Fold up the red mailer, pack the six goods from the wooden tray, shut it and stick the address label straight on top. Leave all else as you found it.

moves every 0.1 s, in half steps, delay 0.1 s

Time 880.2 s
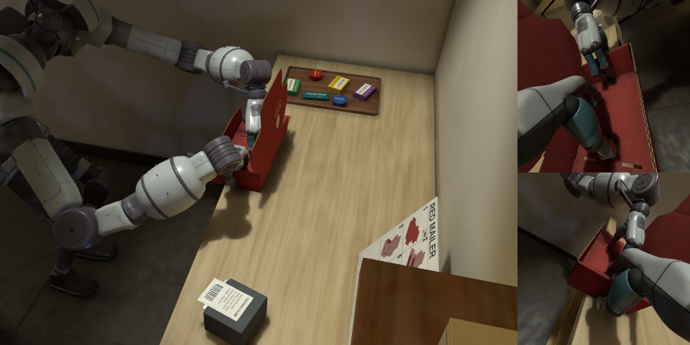C542 R486787560503600509533490594023t522538652i530582654m506583654e382779499 L501788599502600499487502599100t521502653i530382655m506382655e440770713

R502496494504500498500t501513497i499487497m500493498 Lt503499500m499493500
R502494494504500498500t501514496i499486496m500492497
R504494493506500500500t502515495i500486496m501491497
R504492493t502516495i500485496 Lt503500500
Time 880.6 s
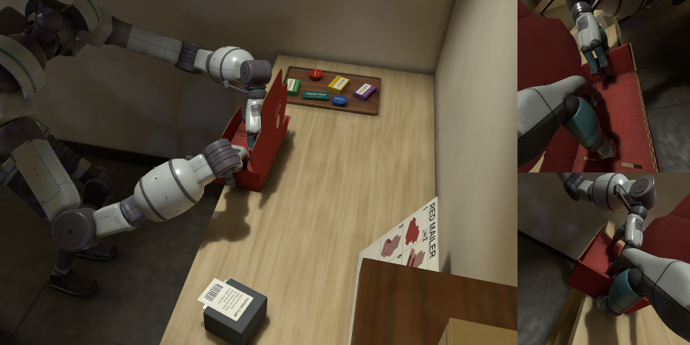C542 R486786560505599513532486594022t522540652i530581655m505582654e381781499 L501788599501600499488501599100t521502653i530382655m506382654e440770713

R502492494499500502500t502517494i500484495m501491497
R503492497490500502500t502517495m500491497
R503494500485500505500t502518494i499485495m500491497
R504494501481500507500t502518494i499485495 Lm499493502
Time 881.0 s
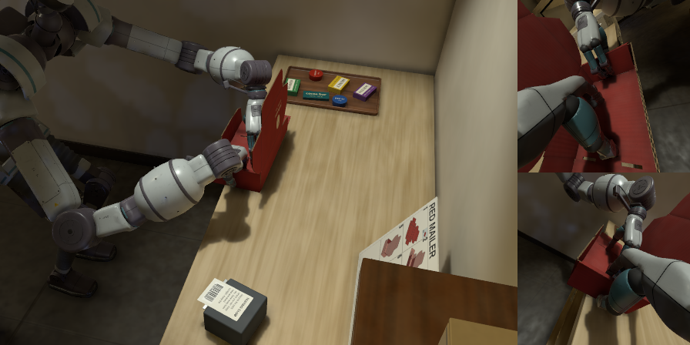C542 R486786559504599509532490594016t522542652i530578654m506579654e383779499 L501789599501600499488501599100t521502653i530382655m506382654e440770713

R504494501481500507500t502518494
R506496502481500507500t502518494i500486496m500493498
R506498502481500507500t502518494
R505500504481500507500
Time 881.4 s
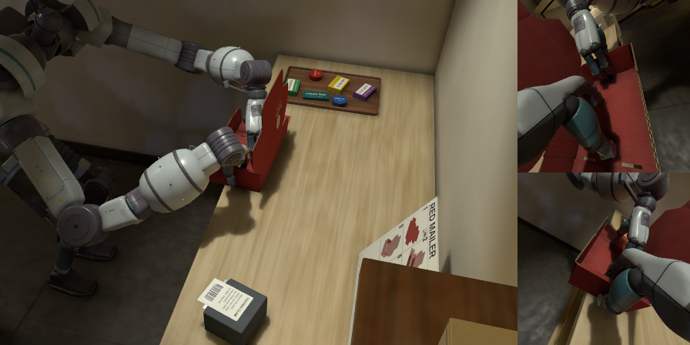C542 R486786559499600495533505594011t522544652i529574653m506576653e388774499 L501788599502600499488501599100t521502653i530382655m506382654e440770713

R505502504481500507500t502519493i500488496m500494498
R506504505481500507500
R506504502485500505500 Lm498492502
Rt502520493
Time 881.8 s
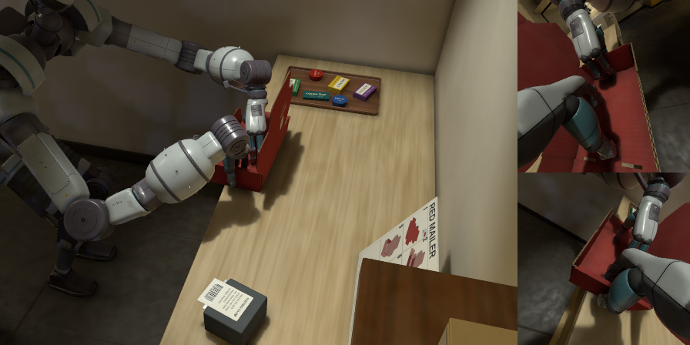C542 R486786559494598482532519593007t522544652i530571653m506573652e392770500 L501788599502600499488501599100t521502653i530382655m506382654e440770713

R504502501 Lm498492501
hold
Lm499491501
Rt502520493i500490497m500496499
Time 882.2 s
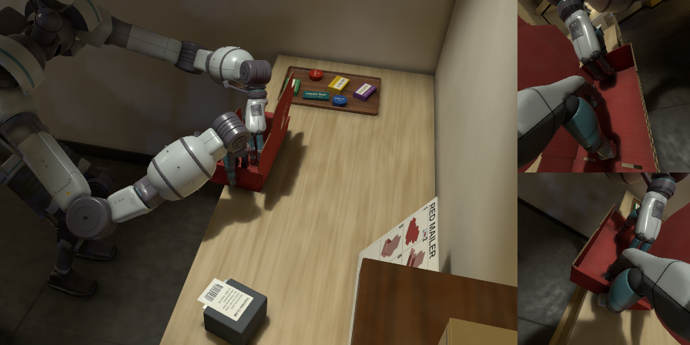C542 R486786559494598480532521592005t522546652i530570653m506572652e393770500 L501788599502600499488502599100t521502653i530382655m505383655e440770713

R506502502503500500500 Lm499491501
R506504502510500498500
R504506501514500496500
R504506501514500496500 Lt503499501m499490500
